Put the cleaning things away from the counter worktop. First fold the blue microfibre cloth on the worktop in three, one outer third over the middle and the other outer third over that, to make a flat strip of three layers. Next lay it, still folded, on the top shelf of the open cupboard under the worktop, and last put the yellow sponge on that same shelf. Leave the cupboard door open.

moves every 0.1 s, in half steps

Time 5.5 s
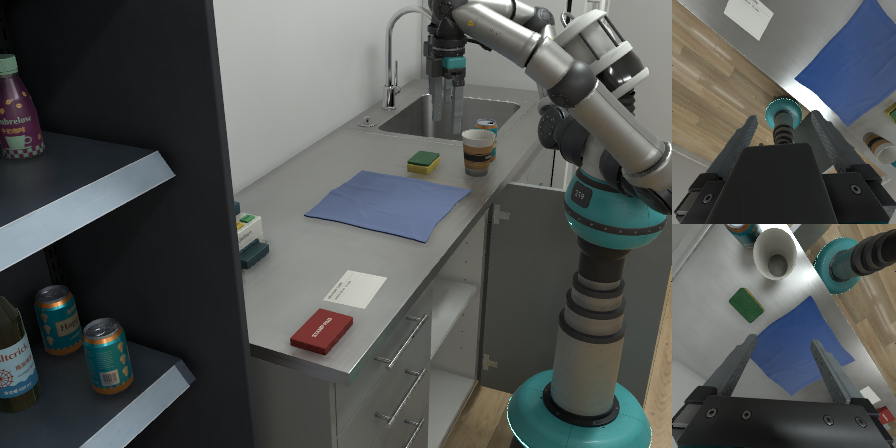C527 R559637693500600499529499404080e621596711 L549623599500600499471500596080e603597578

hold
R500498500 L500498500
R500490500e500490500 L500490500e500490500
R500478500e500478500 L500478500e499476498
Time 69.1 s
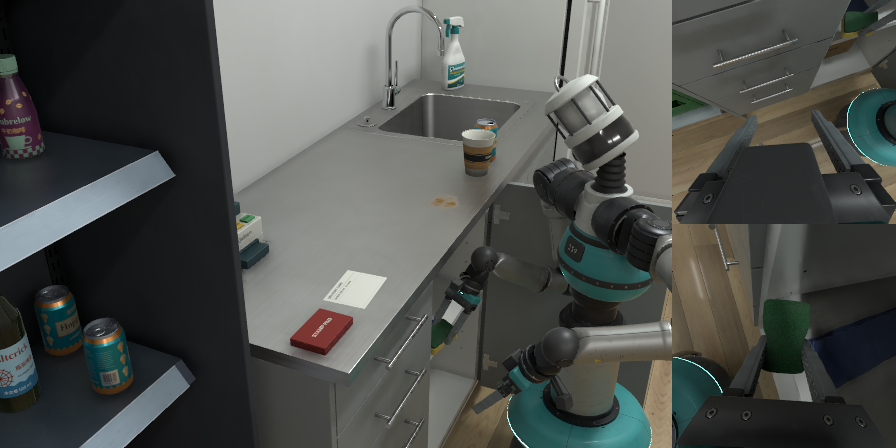C527 R554779635450585481437480575046e645754661 L565744533458581541568499573080e655682502

R450478550498536513500e485502476
R452480551498536513500e482504480
R458482552498534510500e483502484
R470486559496530509500e488500490
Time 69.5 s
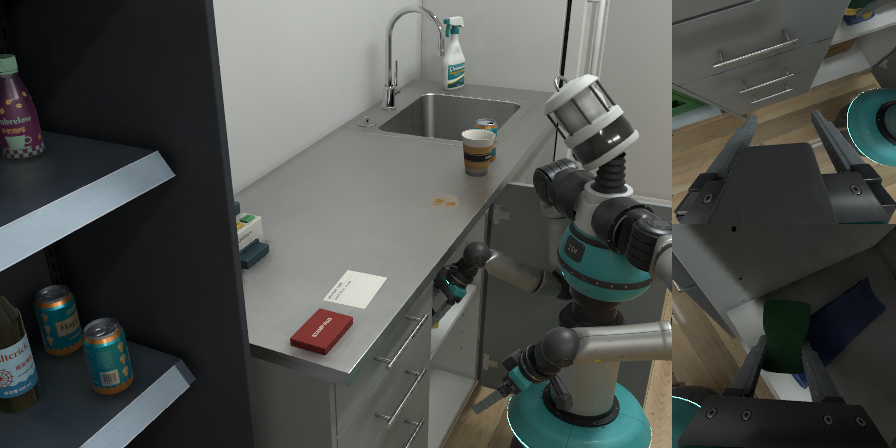C527 R543774648439579495463478590046e641755657 L564744533458581541568499573080e655682502

R483492566495528507500e498500483
R498498573493524504500e506498481
R513504579491522500500
R520508584490520498500
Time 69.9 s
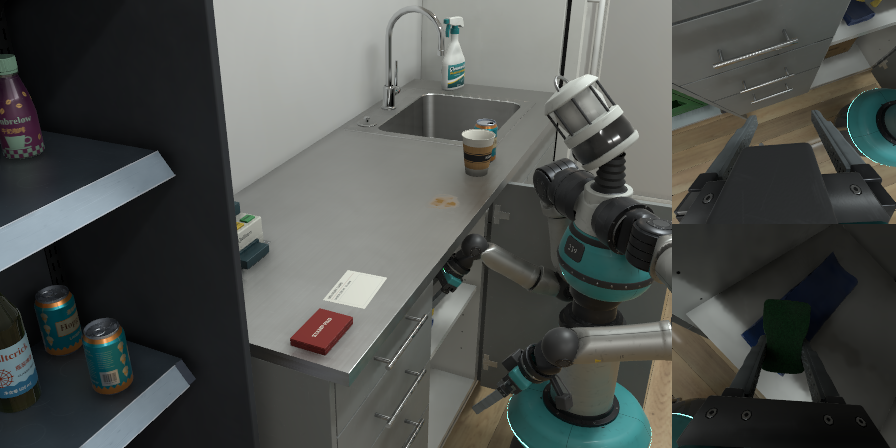C527 R543774662438578501479482596046e642754655 L564744533458581541568499573080e655682502

R521508586488520499500
R524506587488520499500e505500518
R524508587490520498500e498500508
R522510583489518497500e494500514
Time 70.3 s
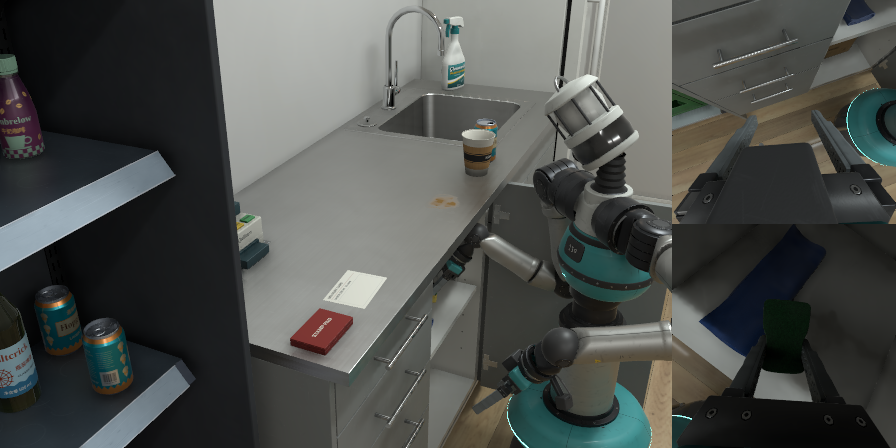C527 R548776684439579503495493600046e643754659 L565744533458581541568499573080e655683502

R522510579489518497500e497500524
R519514569491516500500e495500516
R516522555493512499500e488502495
R510530536497508499500e491502487
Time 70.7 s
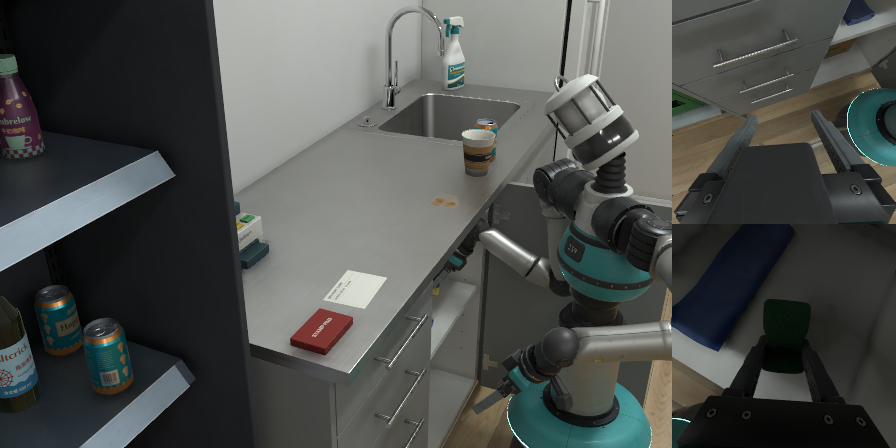C527 R552780698440580504506499600046e641755661 L565744533458581541568499573080e655682502

R505536518499506498500
R504540507
R501540502
R500536500
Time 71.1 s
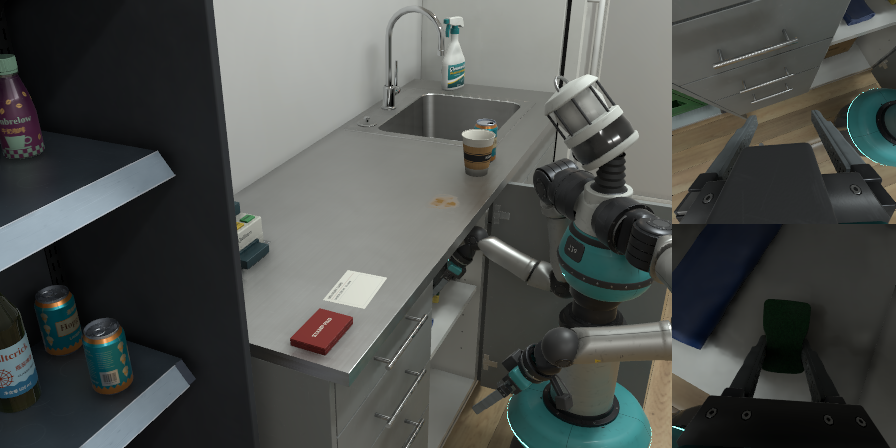C527 R552788699441580505507500600046e642755659 L565744533458581541568499573080e655683502

R500526500
R502516499
hold
hold
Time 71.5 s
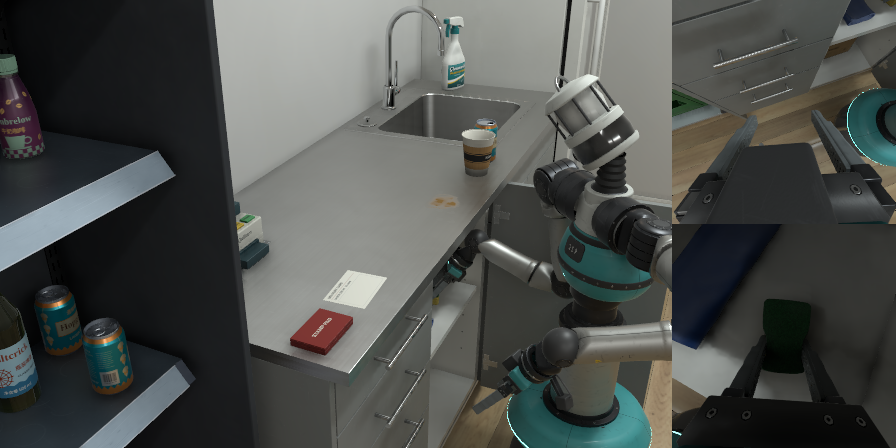C527 R552789699440580505507500600046e642754658 L565744533458581541568499573080e655683502

R502514499499500498510
hold
hold
hold
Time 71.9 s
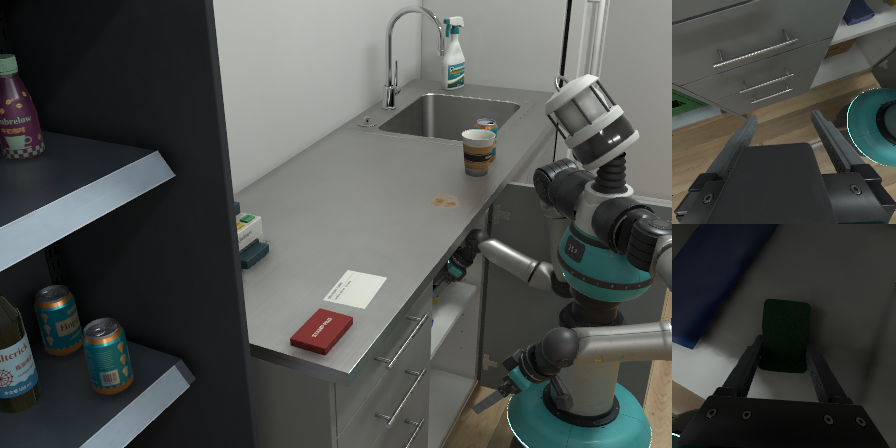C527 R552789700439579505508500600055e643754659 L565744533458581541568499573080e655683502

R502514490500498496513
hold
hold
hold
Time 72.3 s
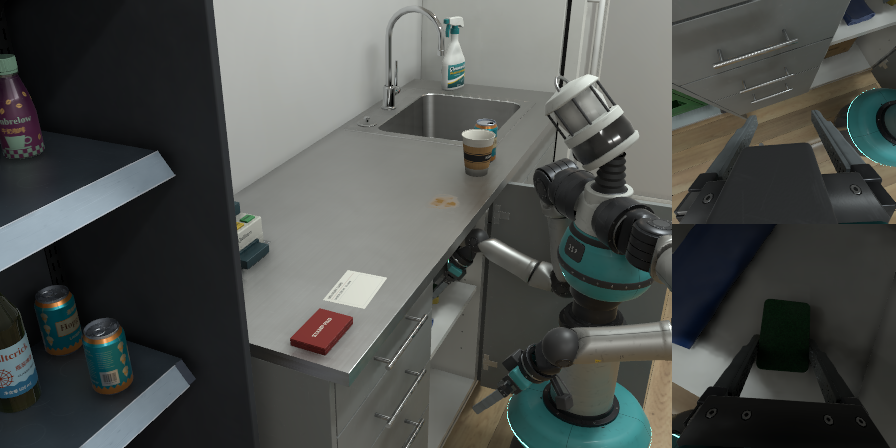C527 R552789701440579506508499600066e642755659 L565744533458581541568499573080e655683502

R500516484496498497513
hold
hold
R497516481
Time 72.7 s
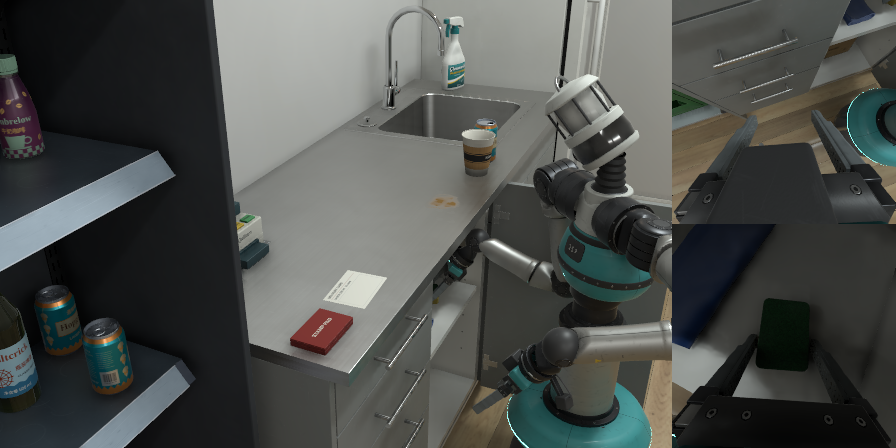C527 R552789701439579506509499600077e643754659 L565744533458581541568499573080e655683502

R497512481
R497498481
R497478486
R497452495
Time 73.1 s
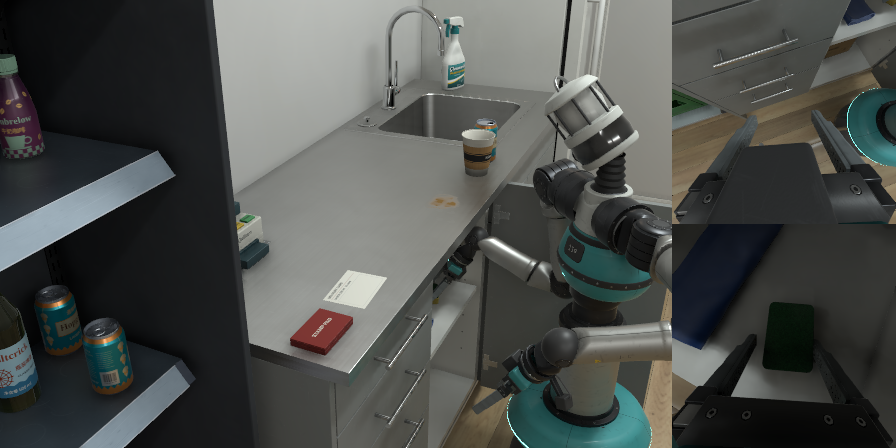C527 R552786699440580504507500600079e642755659 L565744533458581541568499573080e655683502

R498442496500498500500e492500518
R497448486496492500500
R496458468494488501500
R496472450490482503500
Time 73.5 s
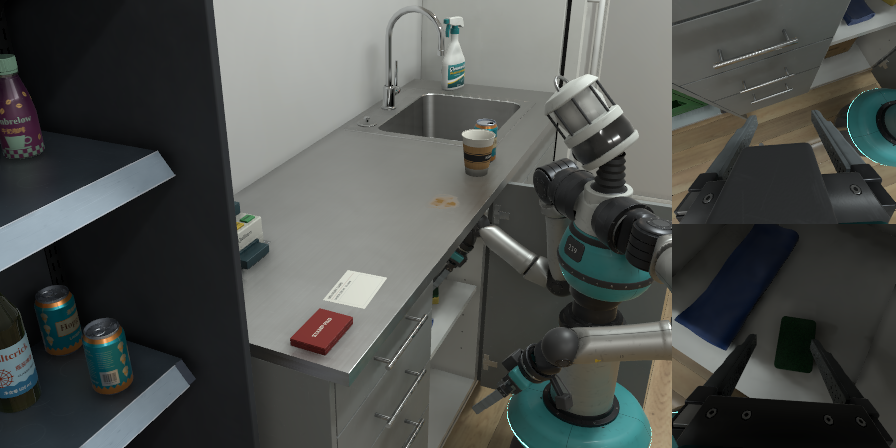C527 R552775694440580498501503600079e640755662 L564744533458581541568499573080e655682502

R494484433486474503500
R493494424483470502500
R495498419481470503500
R499502417481470503500e504500498
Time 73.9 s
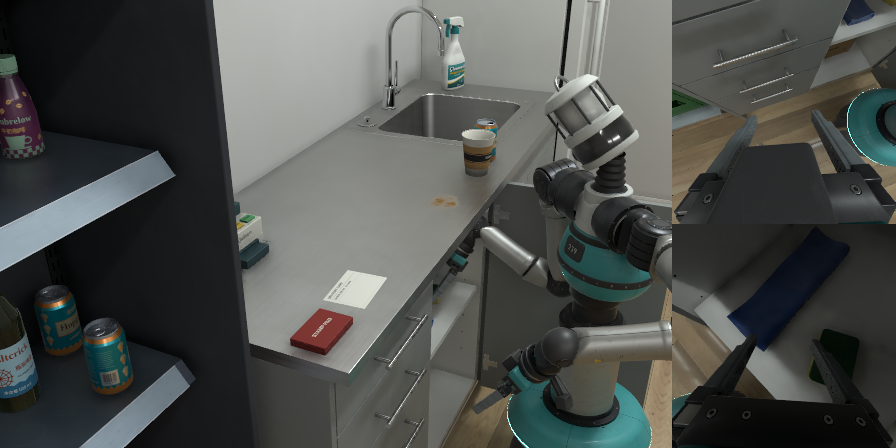C527 R551774677441577475479516596079e640755661 L565744533458581541568499573080e655682502

R504502414482468501500
R515504410484468495500
R527506406485470492500
R538510402486472487500
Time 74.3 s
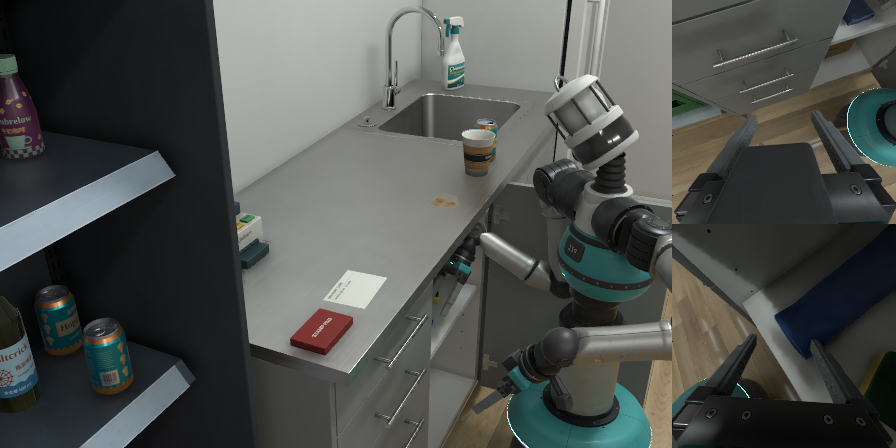C527 R555775657453574453458528586079e641755659 L565744533458581541568499573080e655683502

R545510401489472483500e513498486
R547510405491472482500e518496508
R548510411489474483500e514498509
R541508424491478487500e506498494
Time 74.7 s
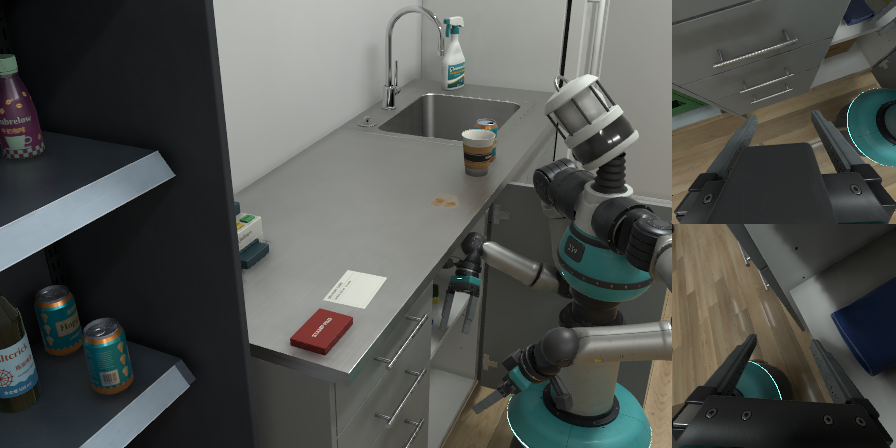C527 R565777636473575440446540574079e644754658 L565744533458581541568499573080e655683502

R531504440494482489500
R519502467496488493500
hold
R499500498
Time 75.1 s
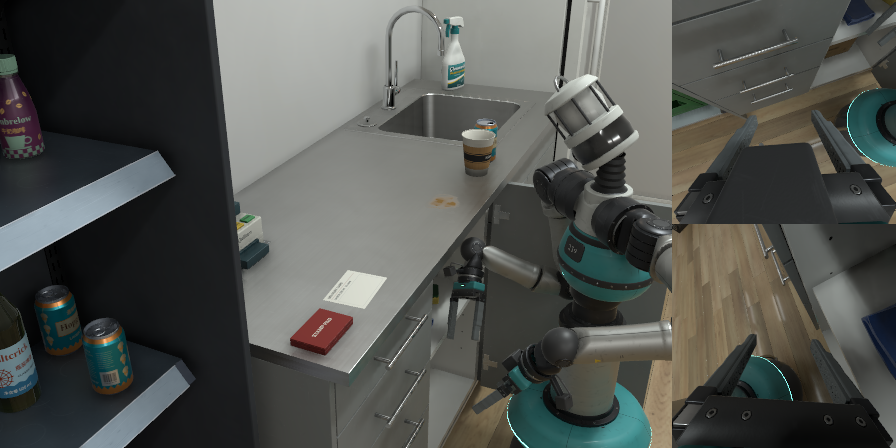C527 R569778630480575437442543569079e644754656 L564744533458581541568499573080e655683502

hold
hold
hold
hold
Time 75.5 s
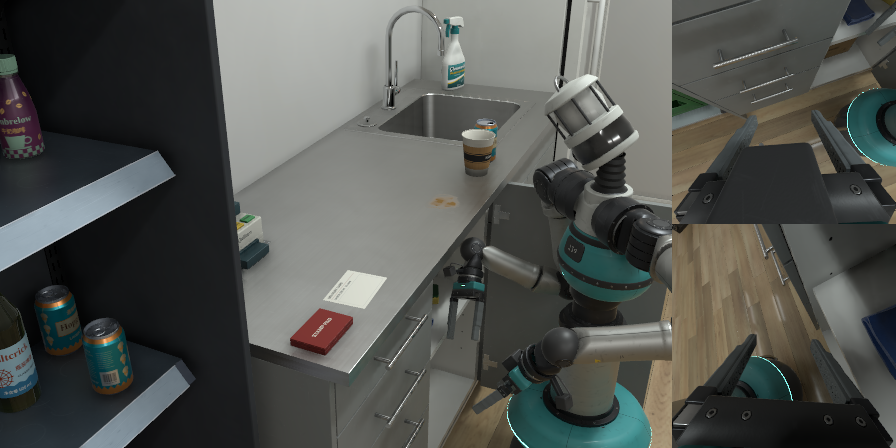C527 R569778630480575437442543569079e644754656 L565744533458581541568499573080e655683502

hold
hold
hold
hold
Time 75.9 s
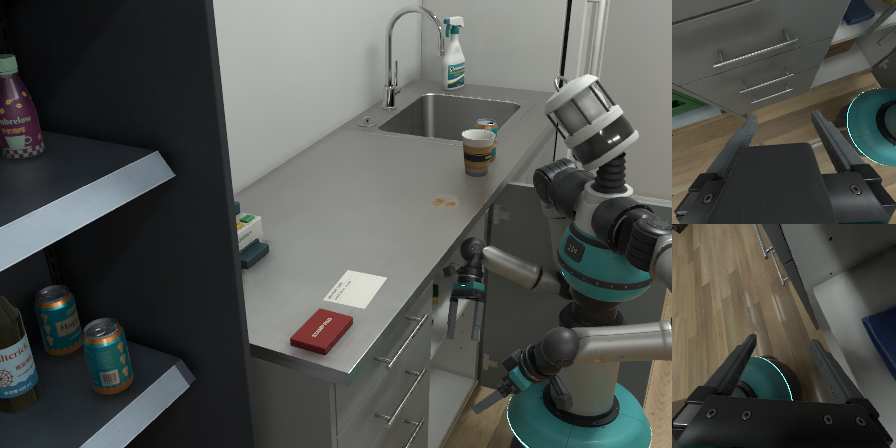C527 R569778630480575437442543569079e644754656 L565744533458581541568499573080e655683502

done
